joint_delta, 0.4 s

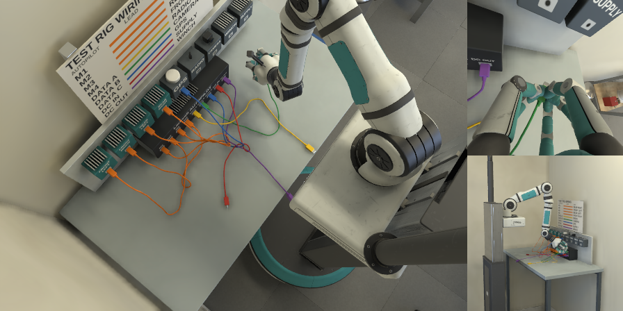R joints 16 59 128 14 -57 110, 527 -189 967, 65 -41 -64, -67 -71 -23, 7, tips 0 -11 139, 6 -3 137, 6 8 139, -3 14 141, -12 -11 141. Torso joints 918. Base. Camera 192 420 2126, 16 -24 -96, -79 -61 2

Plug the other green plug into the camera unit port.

R494413559290498478493t500509494i487505490m489485487r508480485l520515484 B500500500
